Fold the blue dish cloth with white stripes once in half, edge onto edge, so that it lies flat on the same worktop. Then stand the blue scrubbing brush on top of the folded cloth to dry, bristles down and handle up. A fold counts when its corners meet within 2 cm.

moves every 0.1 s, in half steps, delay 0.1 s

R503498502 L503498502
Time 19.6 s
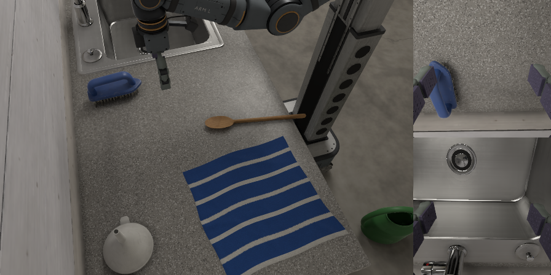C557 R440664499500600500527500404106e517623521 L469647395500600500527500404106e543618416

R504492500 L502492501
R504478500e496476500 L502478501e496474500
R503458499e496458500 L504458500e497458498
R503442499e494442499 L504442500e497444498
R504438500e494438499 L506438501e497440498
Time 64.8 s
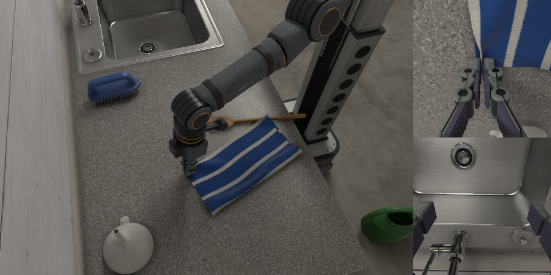C557 R440650499500600500527500404106e517609521 L485682344492600495555500416002e555603393

hold
L507496504
hold
hold
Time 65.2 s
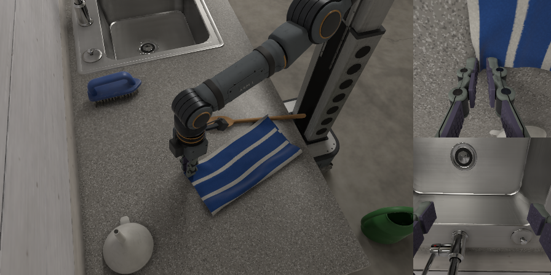C557 R440650499500600500527500404106e517609521 L485682344492599494555500416015e556605393

hold
L503494502498500503500
L505490503492500509500
L509482505487500518500
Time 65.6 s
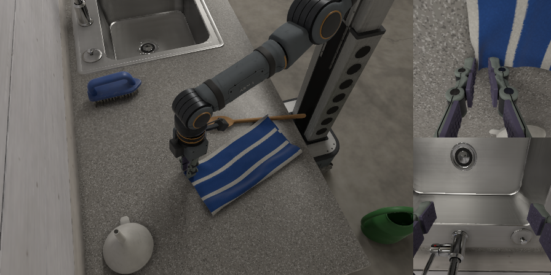C557 R440650499500600500527500404106e517609521 L485682344491599494555500416015e556605393

L514476508483500525500
L517468510477500530503
L518464513474500535500
L527460521473500537506
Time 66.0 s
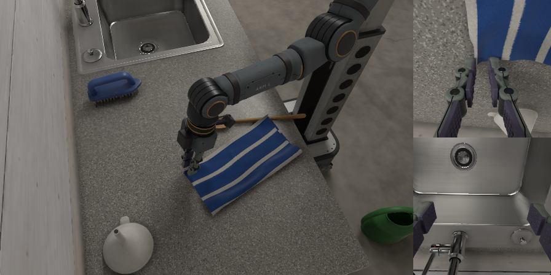C557 R440650499500600500527500404106e517609521 L486679345480597485555499417015e569619394

L541456532474498538500
L563458550479498534500
L583466567484496526500
L600478582494496513500
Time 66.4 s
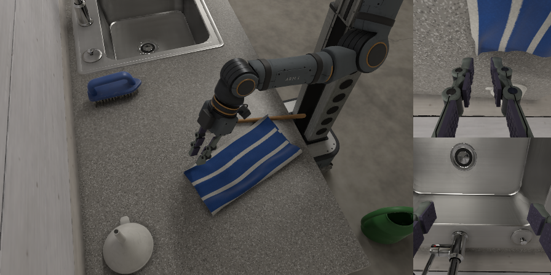C557 R440650499500600500527500404106e517609521 L494672350459586469557497418021e591630395

L610488589504496500500
L613494591515496488500
L613498591521496478500
L609498586526496469500
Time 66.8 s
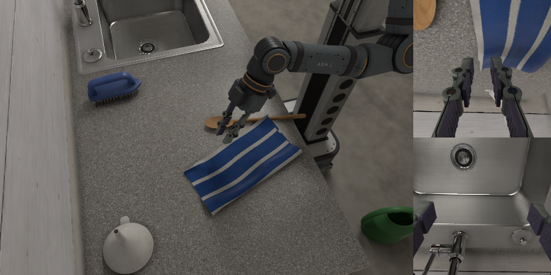C557 R440650499500600500527500404106e517609521 L509670363458585469559499419021e613631393

L603498580529496464500
L596500573530496462500
L590502567530496462500
L582504562527496463500
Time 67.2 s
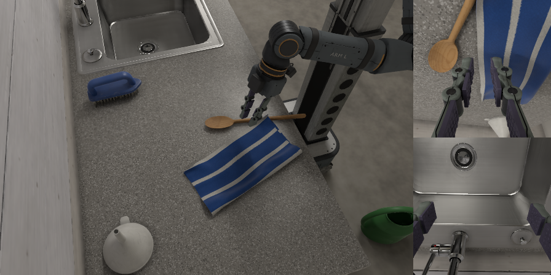C557 R440650499500600500527500404106e517609521 L528670378477596483561501421021e622626389

L573504554524496468500
L557504545521496473500
L546504533516498477500
L531502522512498484500
